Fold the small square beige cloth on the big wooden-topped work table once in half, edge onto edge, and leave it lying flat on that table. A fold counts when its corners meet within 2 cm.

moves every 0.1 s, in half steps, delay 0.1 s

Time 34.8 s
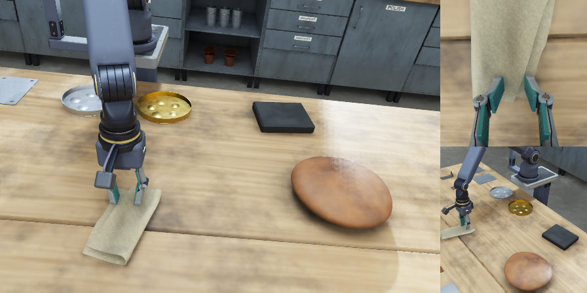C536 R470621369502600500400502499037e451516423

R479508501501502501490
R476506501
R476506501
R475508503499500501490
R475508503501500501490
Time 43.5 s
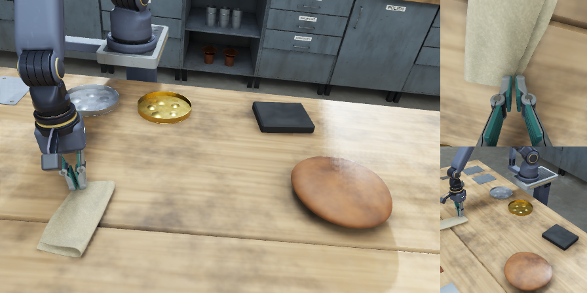C536 R445621376510600502404510475005e432512428

hold
hold
hold
hold
R500506503
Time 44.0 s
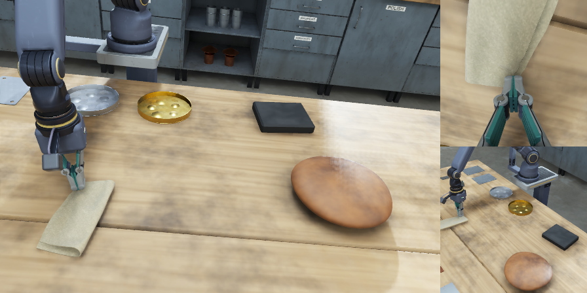C536 R446621376510600502404510475000e432512428

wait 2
R501492499
R501480493
R503478486
R503486483
R501494487
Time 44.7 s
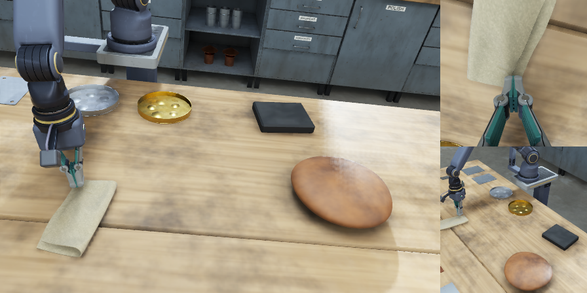C536 R446618375510600502404510475000e432511429

R501498496
hold
hold
R507492510500522503533
R513486521501546507500
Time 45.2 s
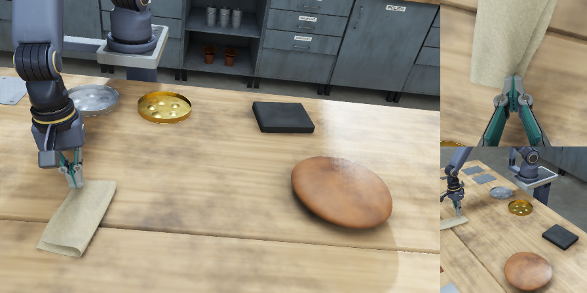C536 R446617373510600502404510475000e432512429

R517500528501560507500
R518518530501562507500
R511528520500540506500
R506530509500514503500
R501518501
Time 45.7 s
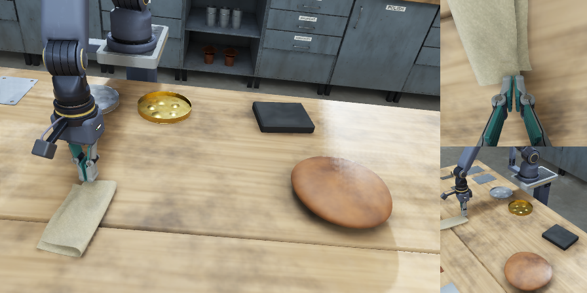C536 R450619380504600499402504521006e442507431

R500506500
hold
hold
hold
R501494501
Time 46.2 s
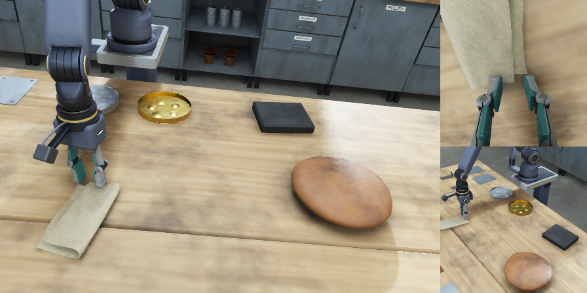C536 R450621380504600499403504522033e442508430

R503486500
R508488497
R511496497
R507508499
R501518499
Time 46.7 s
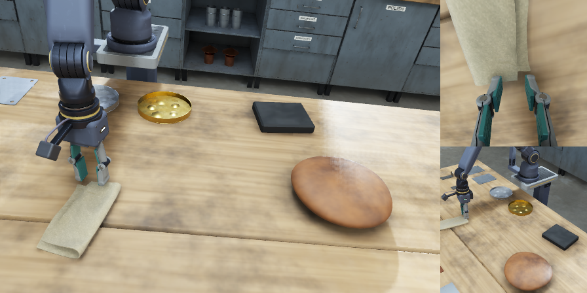C536 R452619380503600499403504522033e443507430

R500514500
hold
hold
R499504501501500501467
hold
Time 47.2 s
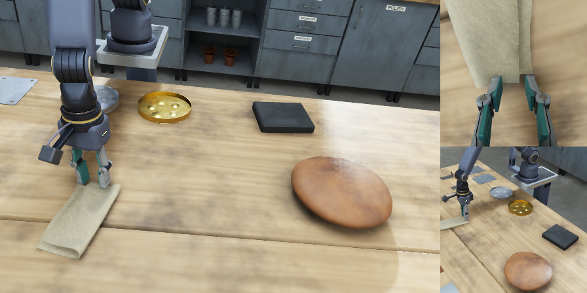C536 R452621379504600499403504522033e443508429

hold
hold
hold
hold
hold
